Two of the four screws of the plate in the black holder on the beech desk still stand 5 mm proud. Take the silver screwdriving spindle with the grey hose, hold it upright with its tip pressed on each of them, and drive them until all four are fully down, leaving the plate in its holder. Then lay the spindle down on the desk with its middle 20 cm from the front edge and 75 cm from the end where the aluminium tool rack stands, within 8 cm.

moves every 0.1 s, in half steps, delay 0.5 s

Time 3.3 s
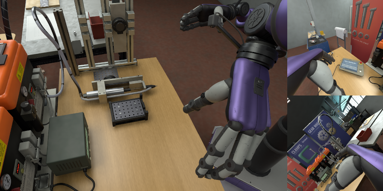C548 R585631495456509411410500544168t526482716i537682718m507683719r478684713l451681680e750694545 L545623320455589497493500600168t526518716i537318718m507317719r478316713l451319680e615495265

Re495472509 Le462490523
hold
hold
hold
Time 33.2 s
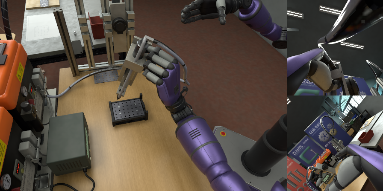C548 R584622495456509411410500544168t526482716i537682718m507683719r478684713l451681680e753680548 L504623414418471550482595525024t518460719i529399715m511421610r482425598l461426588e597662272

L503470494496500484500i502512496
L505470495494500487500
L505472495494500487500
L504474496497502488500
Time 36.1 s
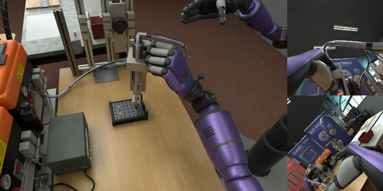C548 R584621495456509411410500545168t526482716i537682718m507683719r478684713l451681680e753680548 L505624414410503544510599513024t518461719i530401714m511421610r482425597l461426588e602662266

L516494498e495498505
L514494498e495500507
L510494499e493498507
L506496497e493498507
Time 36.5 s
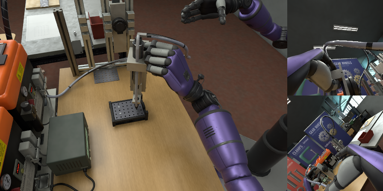C548 R584621495456509411410500545168t526482716i537682718m507683719r478684713l451681680e753680548 L505624414410503544510599513024t518461719i530401714m511421610r482425597l461426588e602661266

L504498498e493498507
L504500498e493500507
L506502497e493502507
L506504497e495502509
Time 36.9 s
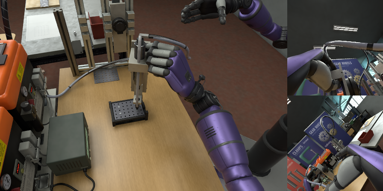C548 R584621495456509411410500545168t526482716i537682718m507683719r478684713l451681680e753680548 L506625414410503544509599513024t518461719i530400715m511421610r482425598l461426588e602662266

Le495502509
Lt510456488i502515495r500500499
hold
hold
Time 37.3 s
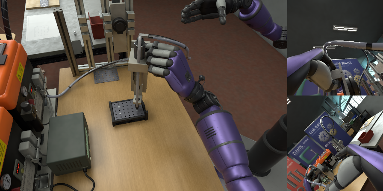C548 R584621495456509411410500545168t526482716i537682718m507683719r478684713l451681680e753680548 L506625414410503544509599512023t519459719i529399715m511421610r482425598l461426589e602661265

L504496498
L504488498
hold
L504490500t510455488i501514495
hold
L504490500
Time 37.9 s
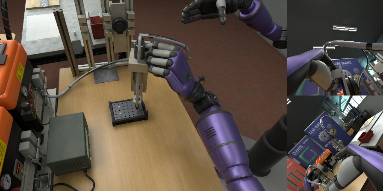C548 R584621495456509411410500545168t526482716i537682718m507683719r478684713l451681680e753680548 L506625414410504544510599512023t519459719i529398715m511421610r482424598l461426589e602661265

hold
L506490499
L508492497
L508494497
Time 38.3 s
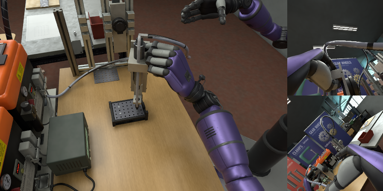C548 R584621495456509411410500544168t526482716i537682718m507683719r478684713l451681680e753680548 L506625414410504544510599512023t518459719i529399715m511421610r482425598l461426588e602662265

L508498497
L508500497
hold
L506498497
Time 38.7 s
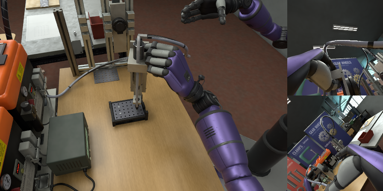C548 R584621495456509411410500544168t526482716i537682718m507683719r478684713l451681680e753680548 L506625415410504544510599512023t518460719i528399715m511421610r482425598l461426588e602662266

hold
hold
hold
hold
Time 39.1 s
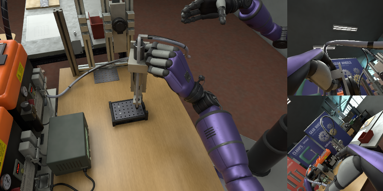C548 R584621495456509411410500545168t526482716i537682718m507683719r478684713l451681680e753680548 L506626414410503544510599512023t518459719i528399715m511421610r482424598l461426588e603662266

hold
hold
hold
L506490497
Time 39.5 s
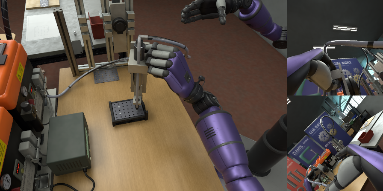C548 R584621495456509411410500545168t526482716i537682718m507683719r478684713l451681680e753680548 L506626414410504544510599512023t518459719i528399715m511421610r482425598l461426588e603662266

L506480497
L504466500
L502444500502506496500
L498430496501506494500e470478504
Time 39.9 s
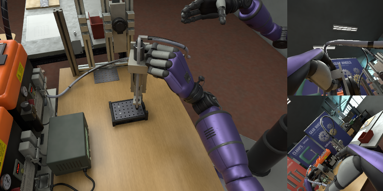C548 R584621495456509411410500545168t526482716i537682718m507683719r478684713l451681680e753680548 L506627414410504544510599512023t518460719i528399715m511421610r482425598l461426588e603662266

L476430487500504486500e465466496
L453438475500506480500e463456490
L436444467501506478500e460448483
L431450462503506475500e459444481
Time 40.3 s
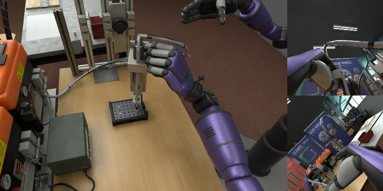C548 R584621495456509411410500545168t526482716i537682718m507683719r478684713l451681680e753680548 L505623415410504544511599512024t518460719i528400715m511421610r482425597l461426588e602662266

L431452460503506475500e459442481
L433450460501506476500e460440483
L433450460501504474500e458438489
L433450460503502473500e459438493
